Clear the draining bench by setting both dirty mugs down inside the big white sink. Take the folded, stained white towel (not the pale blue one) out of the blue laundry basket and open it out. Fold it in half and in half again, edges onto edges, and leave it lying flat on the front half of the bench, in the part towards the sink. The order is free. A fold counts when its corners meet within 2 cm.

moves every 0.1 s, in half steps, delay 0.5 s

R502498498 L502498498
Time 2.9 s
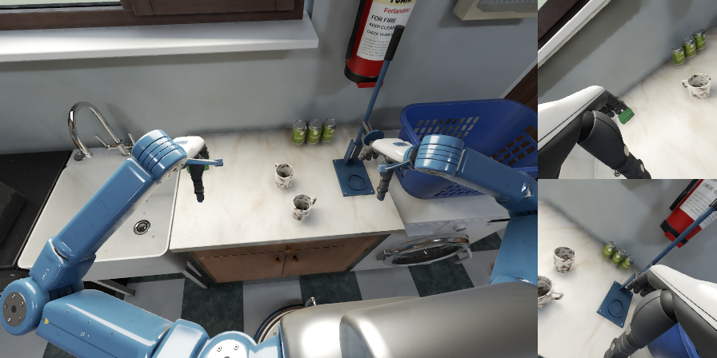C556 R589672366500600500492500600136t521485675i530648677m506649678r482650673l460647646e694657324 L446661359500600500509500400136t521516675i530351677m506351678r482350673l460353646e372656267

hold
L504498499500502500500
L510500501500504500500
L518502504500506498500e506504515
L528504506498508498500e504498517
L533504508498512498500e507498523
L541506511499514496500e509498525
L547508512499516496500e509502527
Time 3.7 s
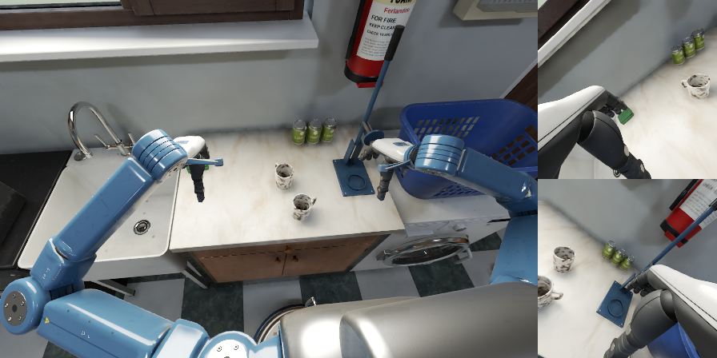C556 R589672366500600500492500600136t521485675i530648677m506649678r482650673l460647646e694657324 L446661359500600500509500400136t521516675i530351677m506351678r482350673l460353646e373656267

L553508513499518494500e512494530
L559510512499522494500e512498532
L565508515499522494500e512492534
L571510513499524494500e517490541
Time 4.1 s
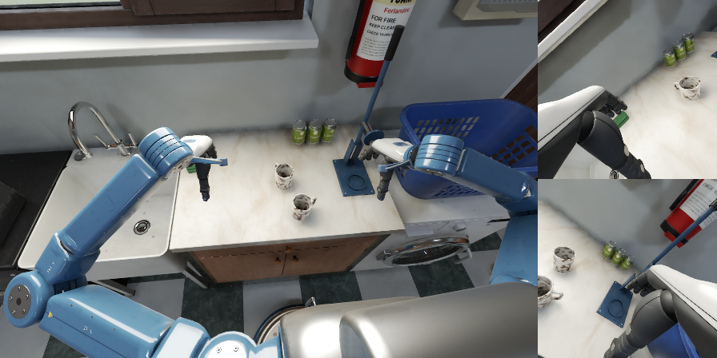C556 R589672366500600500492500600136t521485675i530648677m506649678r482650673l460647646e694657324 L452663361501600499501499400136t521516675i530351677m506351678r482350673l460353646e373655270

L577510512499524492500e519482541
L579512510497526492500e515482538
L582512509499526492500e521482543
R501498496 L584510509499528492500e522480545
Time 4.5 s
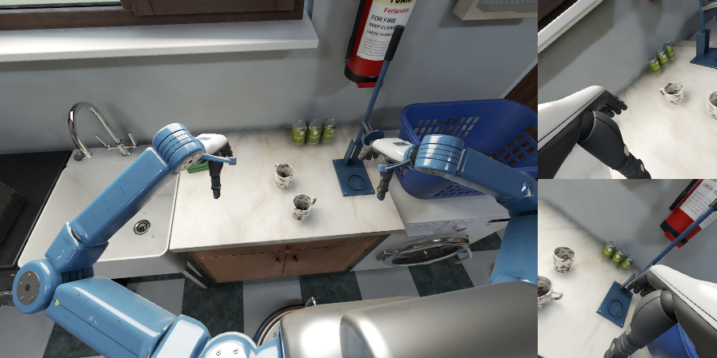C556 R589672366500600500492500600136t521485675i530648677m506649678r482650673l460647646e694657324 L463665364504600496488497401136t521516675i530351677m506351678r482350673l460353646e375654276

L586512505499528492500e523472543
L586512505499526492500e521468541
L584514503499526492500e527464544
L583514501499526492500e527464544
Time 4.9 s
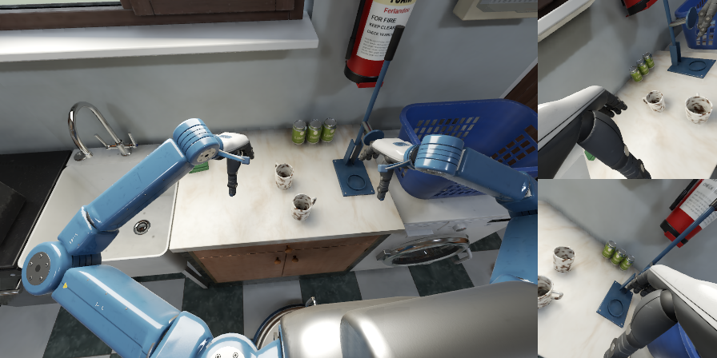C556 R589672366500600500492501600136t521485675i530648677m506649678r482650673l460647646e694657324 L478668367507599493470495405136t521516675i530351677m506351678r482350673l460353646e379651284

Re498506502 L579514500499524494500e529460542
L577516500499522494500e529456540
L572518501499522494500e531448538
L564518502499520494500e532446534
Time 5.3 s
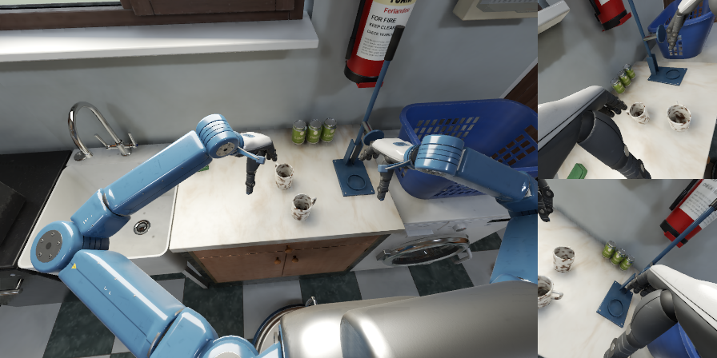C556 R589672366500600500492500600136t521485675i530648677m506649678r482650673l460647646e694657324 L496671369509599489452495413136t521516675i530351677m506351678r482350673l460353646e383645293

L556520503501518496500e530446530
L550518506503514496500e535442529
L543520508502512498500e531442524
L535520511502510498500e533444523
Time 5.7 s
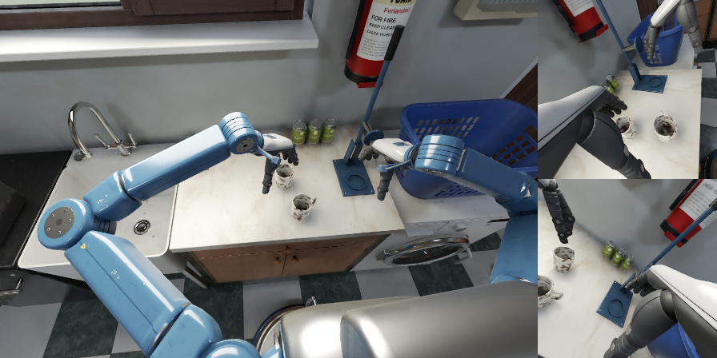C556 R589672366500600500492501600136t521485675i530648677m506649678r482650673l460647646e694658324 L510674369510598486438495421136t521516675i530351677m506351678r482350673l460353646e389637302

L528520514502508498500e534440519
L520518517504506501500e532438514
L512516520506504501500e533438510
L505514523506504501500e531438506
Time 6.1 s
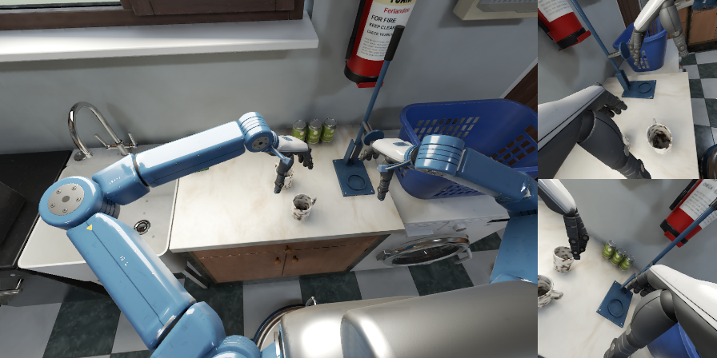C556 R589672366500600500492501600136t521485675i530648677m506649678r482650673l460647646e694658324 L522678370509598483428495431136t521516675i530351677m506351678r482350673l460353646e396625309

L497512526508502503500e532442504
L492510529508500503500e532446504
L488510529508498503500e530448502
L484506530508498503500e530450500
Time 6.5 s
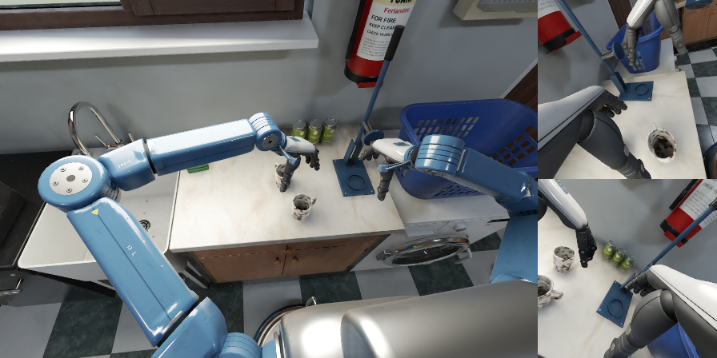C556 R589672366500600500492501600136t521485675i530648677m506649678r482650673l460647646e694658324 L529683374508598483423495436136t521516675i530351677m506351678r482350673l460353646e403612312

L480502530510498503500e529452498
L476500529510496503500e527456495
L476498529509496505500e525460497
L476498527507496505500e525466497
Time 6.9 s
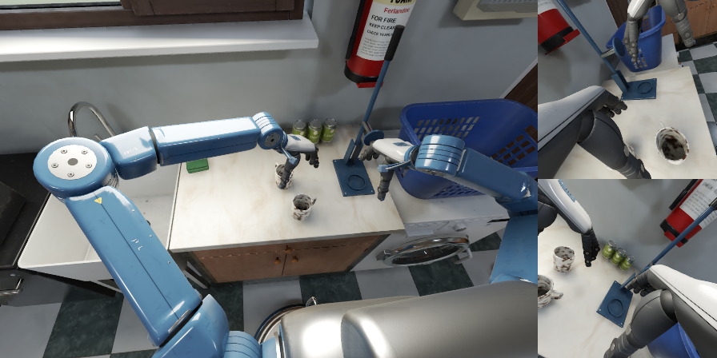C556 R589672366500600500492501600136t521485675i530648677m506649678r482650673l460647646e694658324 L528686380506599487422496437136t521516675i530351677m506351678r482350673l460353646e409599313

L477494525508498503500e523470497
L477494521508498503500e519476496
L480492517508498503500e514480498
L482494514506498503500e514486502
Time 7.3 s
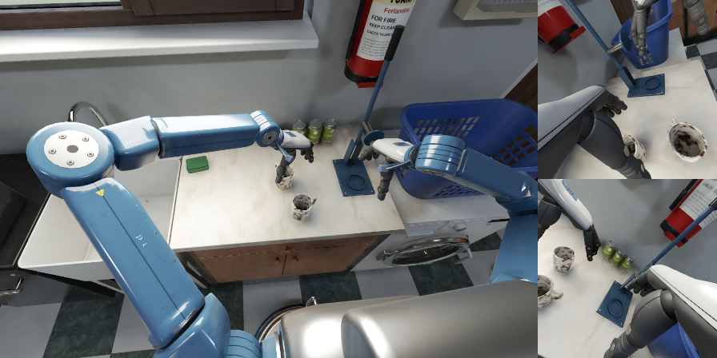C556 R589672366500600500492501600136t521485675i530648677m506649678r482650673l460647646e694657324 L525687386504600492423498436136t521516675i530351677m506351678r482350673l460353646e414589312

L487496510504498503500e512490504
L491498505
L496498501
hold
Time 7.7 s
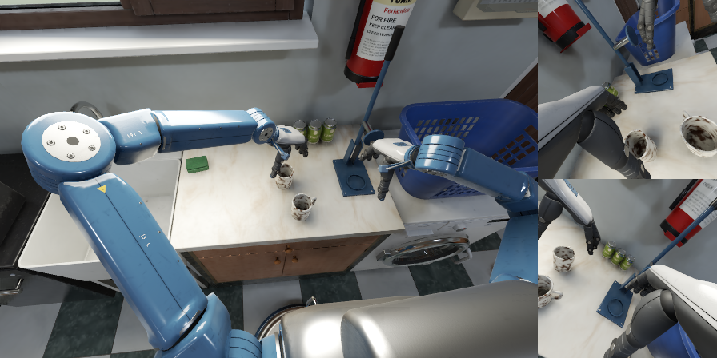C556 R589672366500600499492501600136t521485675i530648677m506649678r482650673l460647646e694658324 L520687392501600498425499434136t521516675i530351677m506351678r482350673l460353646e418582310

hold
hold
hold
hold
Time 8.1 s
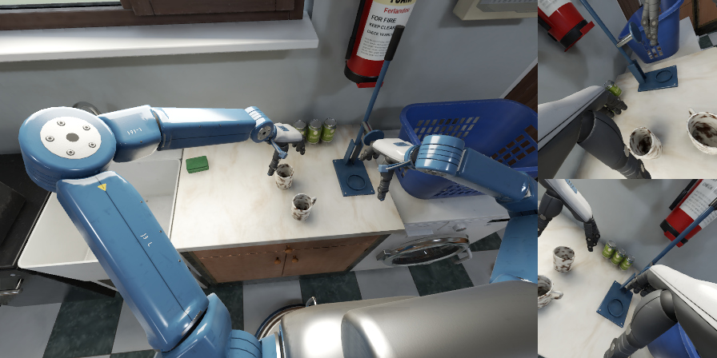C556 R589672366500600500492500600136t521485675i530648677m506649678r482650673l460647646e694658324 L517687395500600499426500433136t521516675i530351677m506351678r482350673l460353646e419579309

L499496496
hold
L499496496
L499498496
hold
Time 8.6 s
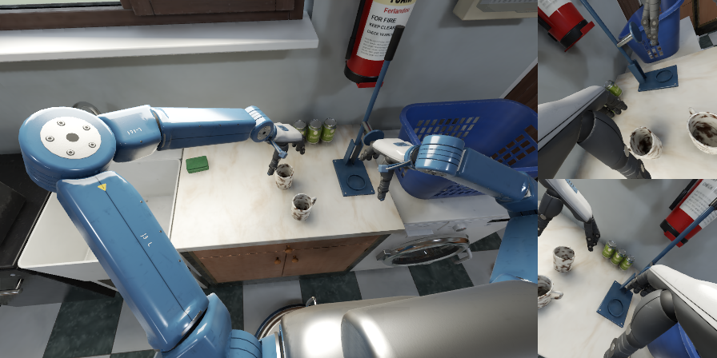C556 R589672366500600500492501600136t521485675i530648677m506649678r482650673l460647646e694658324 L517686395500600500426500433136t521516675i530351677m506351678r482350673l460353646e419579309

hold
L498504498t500497501i500503501m500503500r500503500l500502501
L498512498t500494501i500506501m500507500r500507500l500505503e498518512
L499520496t500491501i500509501m500509500r500509500l500506503e494526515
L499522496t500490500i500509500m500510500r500510500l500506503e492532517
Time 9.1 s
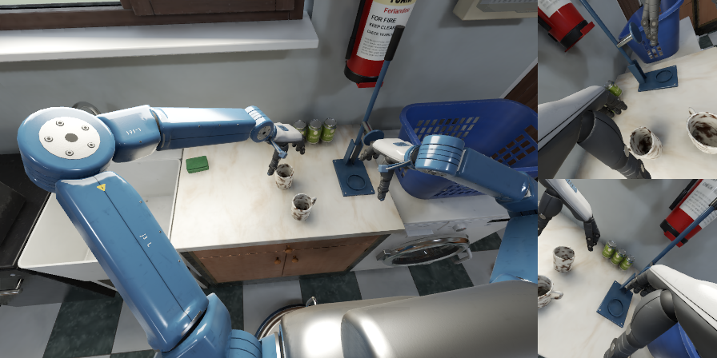C556 R589672366500600500492501600136t521485675i530648677m506649678r482650673l460647646e694658324 L517686395500600500426500433136t521516675i530351677m506351678r482350673l460353646e419579309

L498522498t500490500i500509500m500510500r500510500l500506503e492530515
L498518498t500490500i500509500m500510500r500510500e492530515
L500516498t500494500i500504500m500505500r500505500l501505502e492530515
L501514496t500495500i500504500m500505500r500505500e490530513
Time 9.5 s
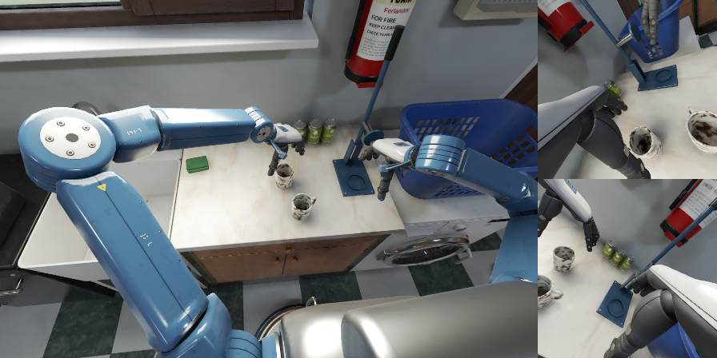C556 R589672366500600500492500600136t521485675i530648677m506649678r482650673l460647646e694658324 L517687394500600500426500433136t522512676i530355678m506355678r482354673l460355647e419579309

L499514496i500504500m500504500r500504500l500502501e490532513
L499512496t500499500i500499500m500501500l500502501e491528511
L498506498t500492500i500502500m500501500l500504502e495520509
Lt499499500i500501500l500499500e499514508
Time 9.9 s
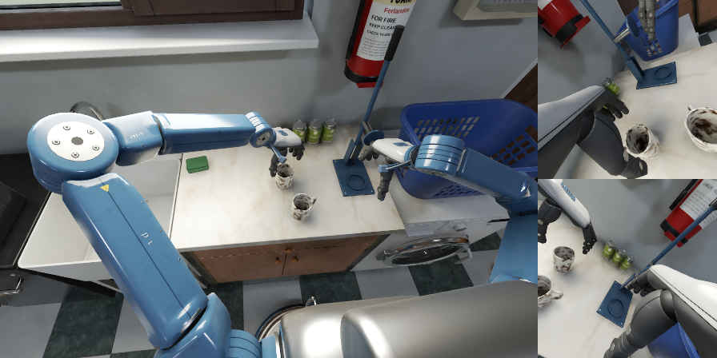C556 R589672366500600500492501600136t521485675i530648677m506649678r482650673l460647646e694658324 L517692394500600499426500433109t522499677i530368678m506368678r482368673l460363651e417584311

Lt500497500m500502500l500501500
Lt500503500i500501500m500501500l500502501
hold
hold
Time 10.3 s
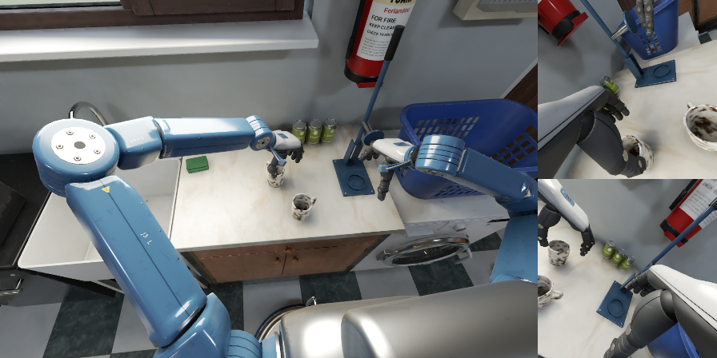C556 R589672366500600500492500600136t521485675i530648677m506649678r482650673l460647646e694658324 L517695394500600499426500433100t522494677i530373678m506373678r482373673l461366652e415588312

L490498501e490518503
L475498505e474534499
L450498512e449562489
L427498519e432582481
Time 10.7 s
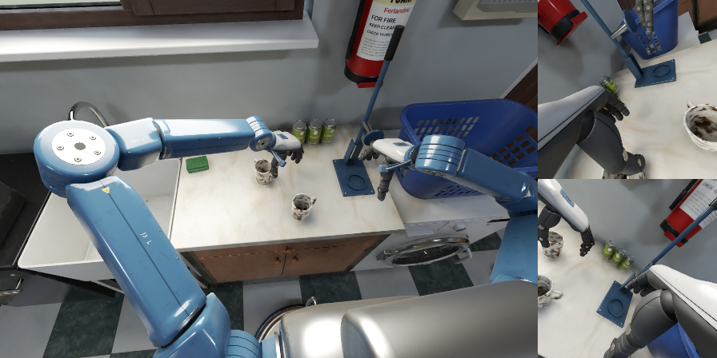C556 R589672366500600500492501600136t521485675i530648677m506649678r482650673l460647646e694658324 L517696394500600500426500433096t522491677i530373678m506374678r482373673l462372655e415589313

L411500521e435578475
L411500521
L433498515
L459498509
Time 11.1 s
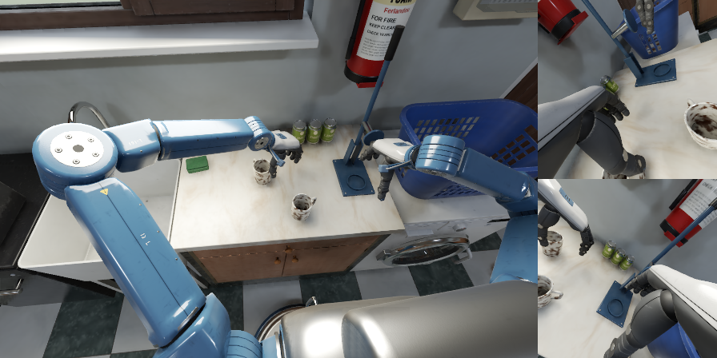C556 R590672366500600500492500600136t521485675i530648677m506649678r482650673l460647646e694658324 L516696395500600500426500433098t521493677i530374678m506374678r482373673l461372654e413591312

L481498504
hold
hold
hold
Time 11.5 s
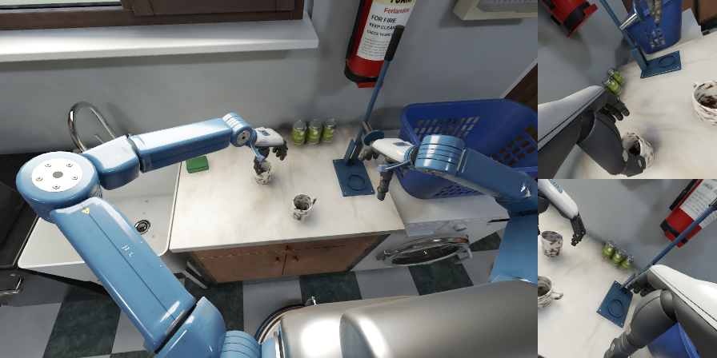C556 R589672366500600500492500600136t521485675i530648677m506649678r482650673l460647646e694658324 L501696399500600500426500433098t521493677i530374678m506374678r482373673l461372654e400604306

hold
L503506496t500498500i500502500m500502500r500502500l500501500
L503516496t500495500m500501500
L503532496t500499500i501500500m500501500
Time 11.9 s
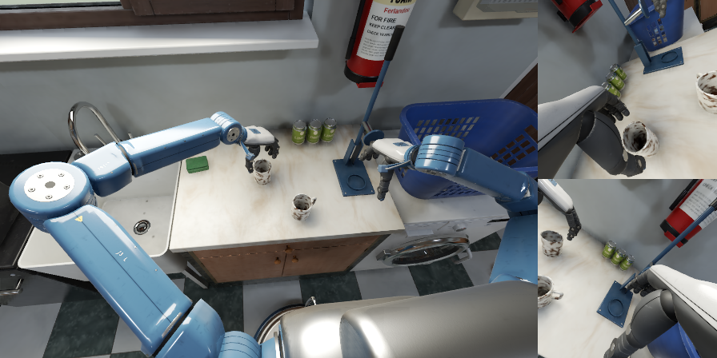C556 R589672366500600500492500600136t521485675i530648677m506649678r482650673l460647646e694658324 L493696401501600500426500433098t521493677i530374678m506374678r482373673l461372654e397607304

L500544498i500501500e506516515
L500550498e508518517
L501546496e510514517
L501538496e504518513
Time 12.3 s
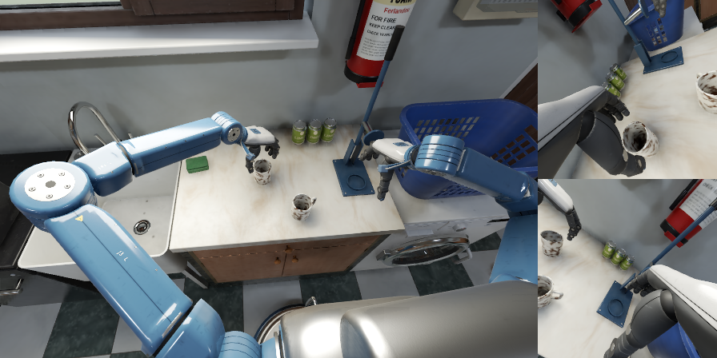C556 R589672366500600500492501600136t521485675i530648677m506649678r482650673l460647646e694658324 L493696401500600500426500433097t521493677i530374678m506374678r482374673l461373655e397607304

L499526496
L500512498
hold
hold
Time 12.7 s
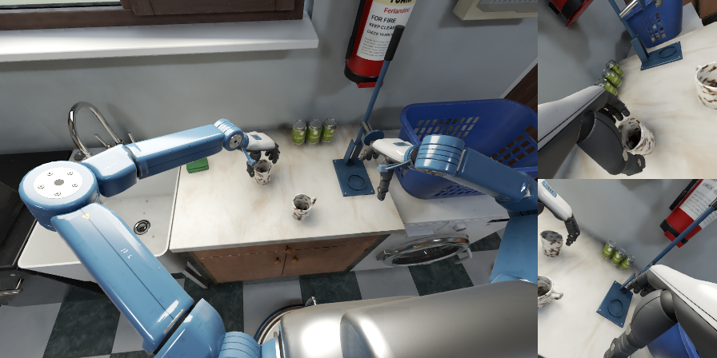C556 R589672366500600500492500600136t521485675i530648677m506649678r482650673l460647646e694658324 L494704401500600499426500433094t521491677i530376678m506375678r482375673l462377656e398610306

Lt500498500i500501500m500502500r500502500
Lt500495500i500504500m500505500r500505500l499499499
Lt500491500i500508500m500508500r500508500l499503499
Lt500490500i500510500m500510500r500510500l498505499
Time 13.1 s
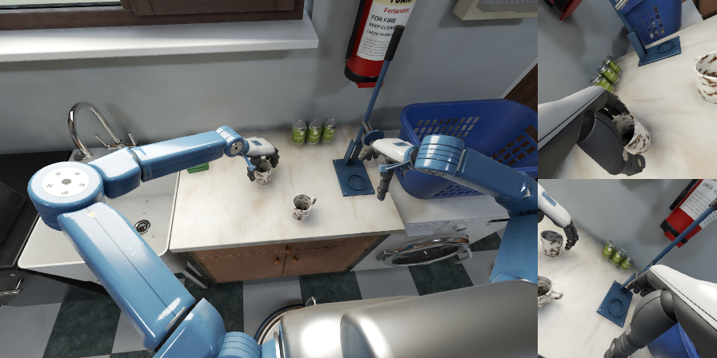C556 R589672366500600500492500600136t521485675i530648677m506649678r482650673l460647646e694658324 L494711401500600499426500433094t521491677i530376678m506375678r482375673l462377656e398612308

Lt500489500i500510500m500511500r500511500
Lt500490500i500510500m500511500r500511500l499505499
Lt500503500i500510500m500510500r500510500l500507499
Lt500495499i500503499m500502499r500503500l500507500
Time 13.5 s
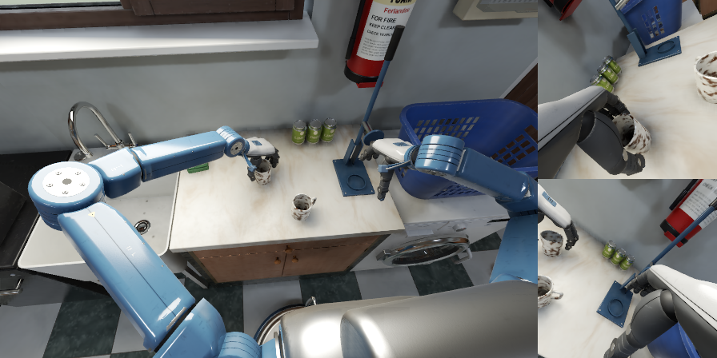C556 R589672366500600500492500600136t521485675i530648677m506649678r482650673l460647646e694658324 L494711401500600500426500433093t521490677i530377678m506376678r483376673l462378656e398612308

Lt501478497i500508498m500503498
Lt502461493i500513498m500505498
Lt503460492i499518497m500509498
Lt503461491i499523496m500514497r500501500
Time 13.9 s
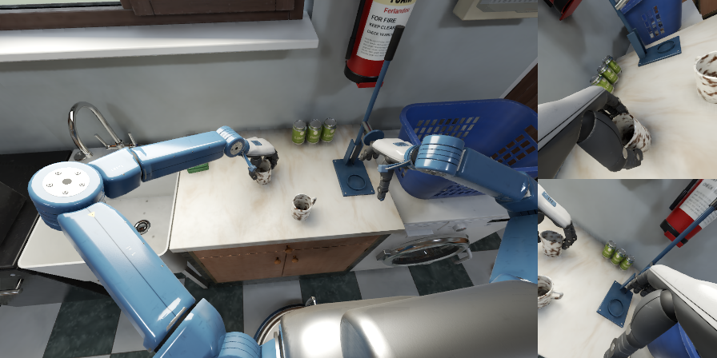C556 R589672366500600500492501600136t521485675i530648677m506649678r482650673l460647646e694658324 L494711401500600500426500433069t522479677i530390678m506389678r483391673l461385655e398612308

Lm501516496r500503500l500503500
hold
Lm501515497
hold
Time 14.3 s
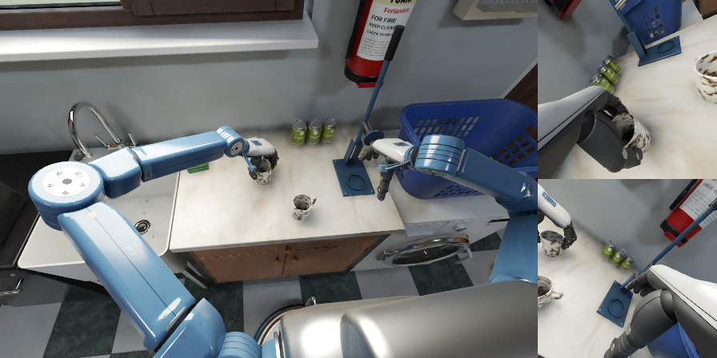C556 R589672366500600500492501600136t521485675i530648677m506649678r482650673l460647646e694658324 L494711401500600499426500433067t522478676i530391678m506389678r482394673l461392655e398612308

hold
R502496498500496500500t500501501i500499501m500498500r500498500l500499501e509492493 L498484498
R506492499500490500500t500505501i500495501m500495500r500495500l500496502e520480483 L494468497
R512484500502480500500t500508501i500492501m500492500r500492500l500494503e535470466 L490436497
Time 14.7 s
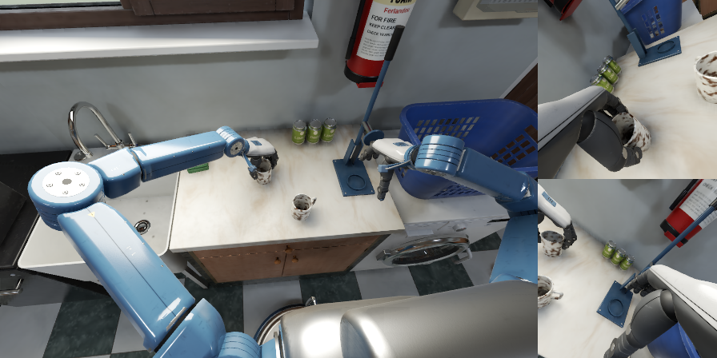C556 R589672366500600500492501600136t521485675i530648677m506649678r482650673l460647646e694658324 L494711401500600500426500433066t522476677i530390678m506389678r483397673l461394655e398612308

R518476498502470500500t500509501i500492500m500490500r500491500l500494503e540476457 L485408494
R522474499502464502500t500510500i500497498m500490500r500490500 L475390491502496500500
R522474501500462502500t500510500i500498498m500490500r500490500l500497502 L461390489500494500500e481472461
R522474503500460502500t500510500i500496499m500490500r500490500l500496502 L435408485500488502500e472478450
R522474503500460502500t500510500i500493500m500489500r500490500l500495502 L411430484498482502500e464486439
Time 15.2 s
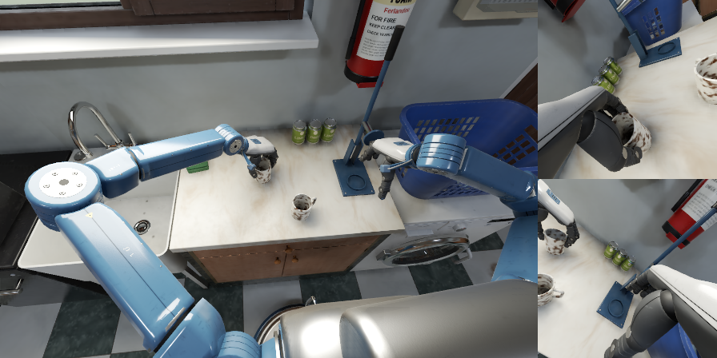C556 R590671366501600499487501599134t521488676i530641679m506645678r482646673l460644648e695655323 L493707401500600499426500433066t522476677i530390678m506389678r483397673l461395655e398611307

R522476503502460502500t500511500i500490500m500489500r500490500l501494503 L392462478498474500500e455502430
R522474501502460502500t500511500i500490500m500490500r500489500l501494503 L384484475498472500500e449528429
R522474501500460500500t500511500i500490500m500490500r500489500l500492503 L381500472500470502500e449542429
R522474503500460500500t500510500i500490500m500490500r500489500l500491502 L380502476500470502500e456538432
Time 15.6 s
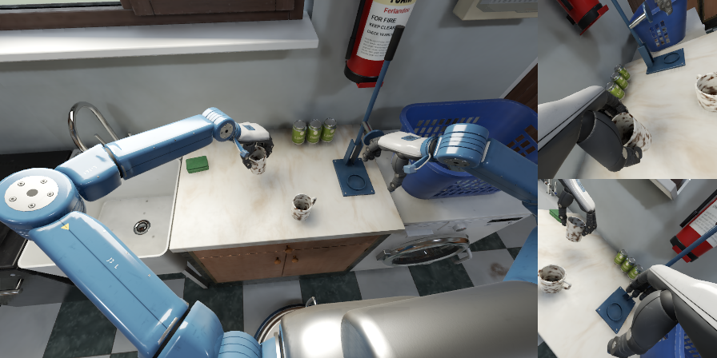C556 R594667366501600500462501593110t522502676i530635678m506632678r482632673l460638650e703652314 L487687399500600500427500431066t522476677i530390678m506389678r483397673l461395655e394605299

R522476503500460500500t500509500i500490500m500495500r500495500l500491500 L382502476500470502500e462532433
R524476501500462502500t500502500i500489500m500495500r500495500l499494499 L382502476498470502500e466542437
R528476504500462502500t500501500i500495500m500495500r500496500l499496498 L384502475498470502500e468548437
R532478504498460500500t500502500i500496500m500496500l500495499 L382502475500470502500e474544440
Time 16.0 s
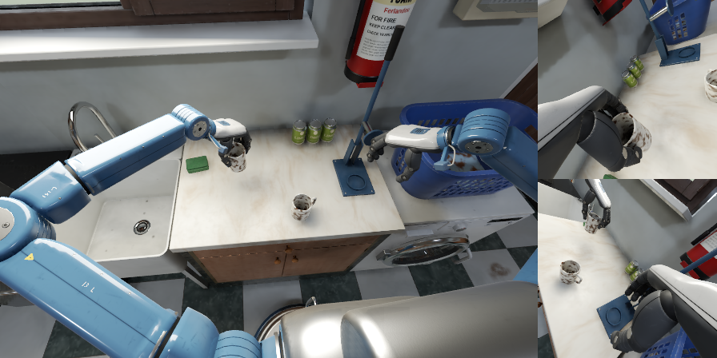C556 R598663367500600500440500580086t522514677i530624678m506619678r482620673l461632653e709651306 L469680395501600500439501421066t522476677i530390678m506389678r483397673l461395655e384606284

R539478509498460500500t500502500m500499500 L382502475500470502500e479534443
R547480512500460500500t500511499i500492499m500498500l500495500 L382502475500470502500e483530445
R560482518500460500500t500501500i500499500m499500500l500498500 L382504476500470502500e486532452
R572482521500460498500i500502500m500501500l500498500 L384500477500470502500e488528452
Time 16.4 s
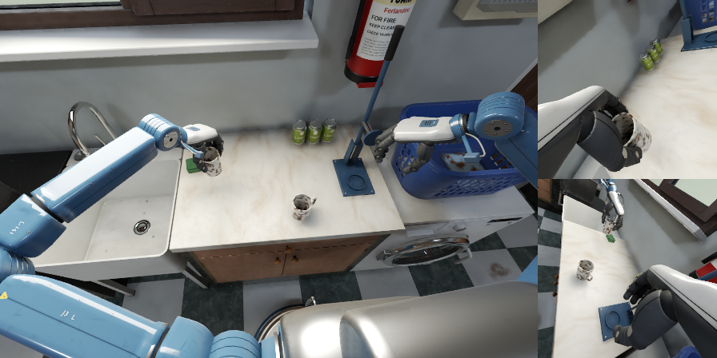C556 R603657368500600501418500557064t522524677i530608678m506609678r482609673l461617655e710651304 L442682390501600500459501409066t522476677i530390678m506389678r483397673l461395655e375615268

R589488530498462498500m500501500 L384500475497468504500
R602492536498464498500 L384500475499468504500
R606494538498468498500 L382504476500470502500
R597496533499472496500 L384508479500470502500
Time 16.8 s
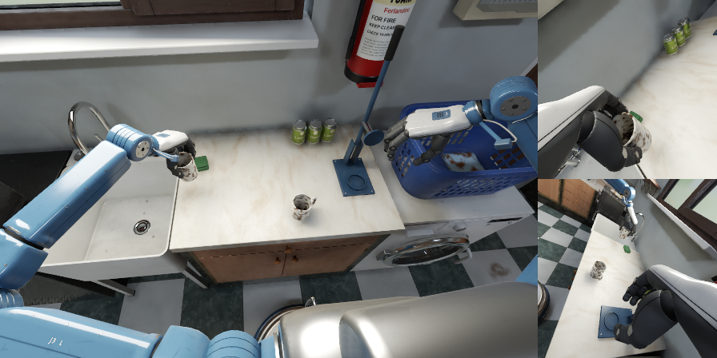C556 R611653370499600501405499531052t522531676i530603678m506605678r482607673l461611655e710651304 L418683385501600500479501402066t522476677i530390678m506389678r483397673l461395655e370623254

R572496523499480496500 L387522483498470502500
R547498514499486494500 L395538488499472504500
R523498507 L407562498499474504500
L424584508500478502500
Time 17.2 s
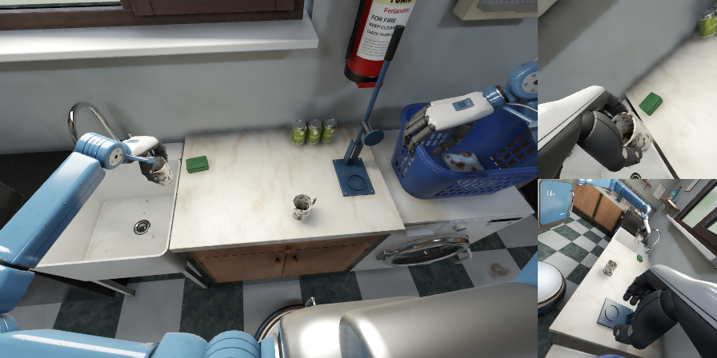C556 R629651377498600501400498505058t521527677i530606678m506607678r482607673l461610655e710652305 L394684381501600501501501400066t522476677i530390678m506389678r483397673l461395655e367630243

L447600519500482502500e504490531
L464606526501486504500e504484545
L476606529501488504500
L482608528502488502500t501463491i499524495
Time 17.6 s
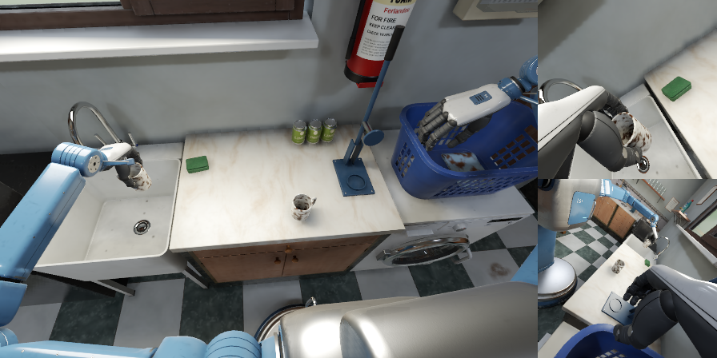C556 R642650382498600500400498491059t521527677i530606678m506607678r482607673l461610655e708652307 L372690378501600500521500402066t522476677i530390678m506389678r483397673l461395655e367635238

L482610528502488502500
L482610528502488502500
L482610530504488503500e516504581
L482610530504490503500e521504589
